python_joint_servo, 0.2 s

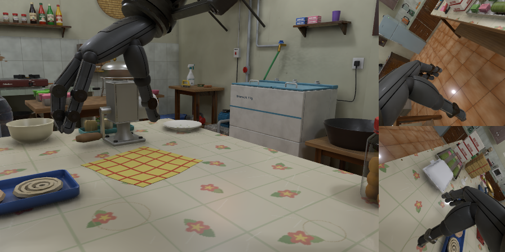R joints 48 9 -10 121 -119 -26 65, 317 -480 169, 0 0 -100, 100 0 0, 81, tips 13 -10 103, 18 89 104, 3 90 105, -11 90 102. L joints -43 51 -35 81 -11 26 28, 614 -6 243, 0 0 -100, -100 0 0, 81, tips 13 10 103, 18 -89 104, 3 -89 105, -11 -90 102. Torso joints 107. Camera 436 -160 232, -56 -80 -21, -82 57 1
right.servo_j([0.840, 0.162, -0.180, 2.108, -2.075, -0.461, 1.130])
right.gripper.move(0.081)
right.move_thumb(0.013, -0.010, 0.103)
right.move_index(0.018, 0.089, 0.104)
right.move_middle(0.003, 0.090, 0.105)
right.move_ring(-0.011, 0.090, 0.102)
left.servo_j([-0.754, 0.885, -0.606, 1.407, -0.187, 0.456, 0.489])
left.gripper.move(0.081)
left.move_thumb(0.013, 0.010, 0.103)
left.move_index(0.018, -0.089, 0.104)
left.move_middle(0.003, -0.089, 0.105)
left.move_ring(-0.011, -0.090, 0.102)
torso.move(0.107)

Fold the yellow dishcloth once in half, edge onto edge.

right.servo_j([0.840, 0.164, -0.180, 2.107, -2.074, -0.461, 1.129])
right.move_thumb(0.013, -0.009, 0.103)
right.move_index(0.018, 0.088, 0.104)
right.move_middle(0.003, 0.089, 0.105)
right.move_ring(-0.011, 0.089, 0.102)
left.servo_j([-0.753, 0.886, -0.605, 1.406, -0.187, 0.456, 0.489])
